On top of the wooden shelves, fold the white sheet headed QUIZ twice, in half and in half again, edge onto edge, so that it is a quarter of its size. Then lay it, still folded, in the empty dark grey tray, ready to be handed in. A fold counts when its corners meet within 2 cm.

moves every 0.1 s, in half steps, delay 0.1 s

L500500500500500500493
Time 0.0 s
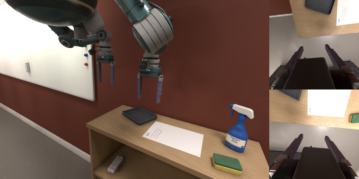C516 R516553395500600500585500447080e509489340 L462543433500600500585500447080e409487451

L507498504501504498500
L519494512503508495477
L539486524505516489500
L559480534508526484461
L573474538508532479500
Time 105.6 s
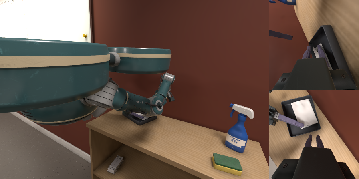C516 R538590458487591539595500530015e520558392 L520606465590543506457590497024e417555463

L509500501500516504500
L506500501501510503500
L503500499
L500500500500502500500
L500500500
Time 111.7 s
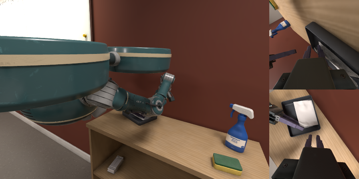C516 R538590458487591539595500530015e520558392 L521606464589545498462578550022e419553463

L476496501
L469494500
L460484501496496500508
L448470501486492500500
L435454502478488501518
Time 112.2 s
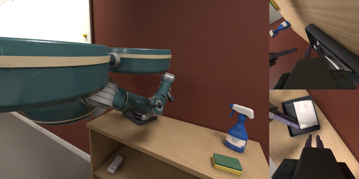C516 R538590458487591539595500530015e520558392 L513604464589545499461578548022e410548468

L426442501474484500500
L427444500474486500515
L442456499478490501500
L465472499486496500500
L484488499
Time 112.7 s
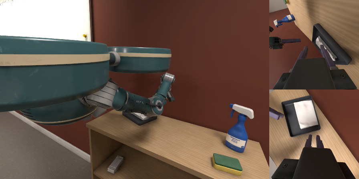C516 R538590458487591539595501530015e520558392 L498593464589545500457585529045e397539473

L496496500
L500500500500500500500
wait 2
R500498496500500500508 L496496500500500500504
R503494492500500500527 L491490499500500500513
R505488484 L483482501
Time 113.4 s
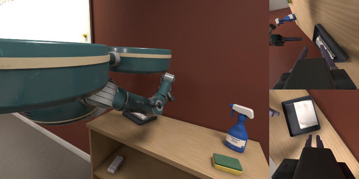C516 R538589458487591539595500530015e520558391 L496591464589546499456586527045e394536473

R505484480500500500540 L478476501500500500522
R506484475500500500536 L474474500
R504484474e514496481 L474476500
L483484501
R501494494 Le488504500
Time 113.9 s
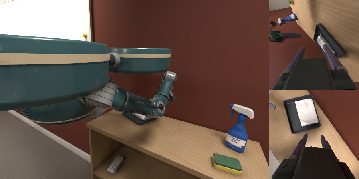C516 R539586453487591540595500530053e522559388 L491586465589546499456586527067e389532473

R500500500
R501498498500498500508 L500498500500500500503e493514500
R501498494 L496494500
R503496492 L491492499
R500496496
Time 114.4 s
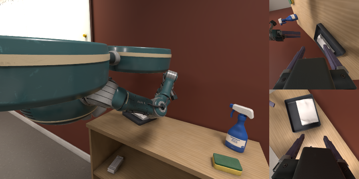C516 R539585452487591539595500531070e523558387 L489584464589546499456586527068e386533473

hold
hold
R500500500
hold
hold
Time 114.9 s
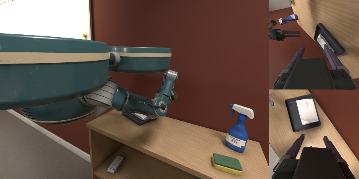C516 R539585452487591539595500531070e523558387 L489584465589546499456586527070e386532473

hold
hold
hold
hold
hold
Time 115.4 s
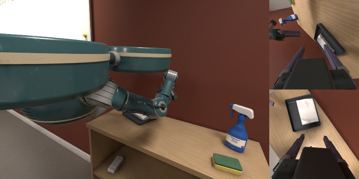C516 R540585452487591539595500531070e523558387 L489584465589546499456586527070e386532473

done
